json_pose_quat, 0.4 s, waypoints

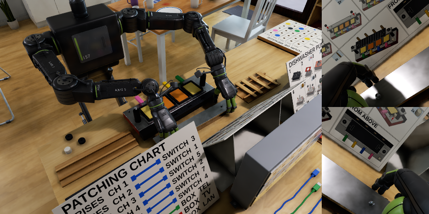R 587 94 27, -1 0 -100, 100 1 -1, 66, tips 15 7 125, 24 88 126, 6 88 125, -10 40 66, -21 39 60. L 584 387 25, 0 0 -100, -100 -2 0, 67, tips 15 -5 124, 24 -88 125, 6 -88 125, -10 -40 66, -22 -39 60. Base. Camera 1068 -205 767, -61 34 -71, 53 85 -5
{"right": {"position": [0.587, 0.094, 0.027], "rotation": [0.002, -0.703, -0.712, 0.003], "gripper": 0.066, "thumb": [0.015, 0.007, 0.125], "index": [0.024, 0.088, 0.126], "middle": [0.006, 0.088, 0.125], "ring": [-0.010, 0.040, 0.066], "little": [-0.021, 0.039, 0.060]}, "left": {"position": [0.584, 0.387, 0.025], "rotation": [0.001, 0.712, -0.702, -0.001], "gripper": 0.067, "thumb": [0.015, -0.005, 0.124], "index": [0.024, -0.088, 0.125], "middle": [0.006, -0.088, 0.125], "ring": [-0.010, -0.040, 0.066], "little": [-0.022, -0.039, 0.060]}, "base": [0.000, 0.000, 0.000]}

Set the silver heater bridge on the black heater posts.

{"right": {"position": [0.588, 0.093, 0.025], "gripper": 0.040, "thumb": [0.015, 0.016, 0.124], "index": [0.024, 0.083, 0.126], "middle": [0.006, 0.081, 0.125], "ring": [-0.010, 0.040, 0.065], "little": [-0.021, 0.039, 0.059]}, "left": {"position": [0.584, 0.388, 0.025], "gripper": 0.049, "thumb": [0.015, -0.015, 0.124], "index": [0.024, -0.078, 0.125], "middle": [0.006, -0.080, 0.125], "little": [-0.021, -0.039, 0.059]}}
